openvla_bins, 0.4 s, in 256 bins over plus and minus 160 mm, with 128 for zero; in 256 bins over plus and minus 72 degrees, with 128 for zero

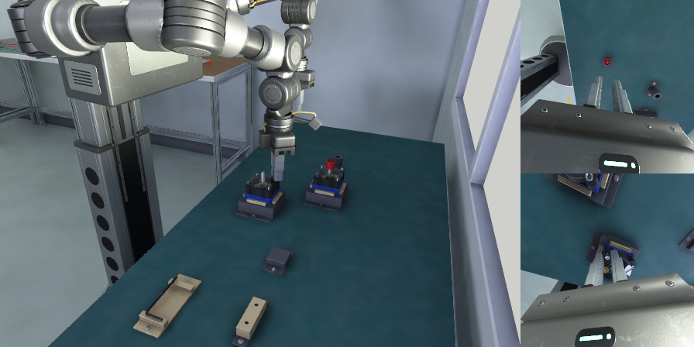R 42 0 916, -1 88 47, 23 46 -86, 15. L 109 -209 1182, -1 88 47, 85 25 -47, 20. Base. Camera 515, 1 -88 -47

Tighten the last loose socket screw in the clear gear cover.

128 128 128 129 54 89 35 128 128 128 128 128 128 46 128 128 128
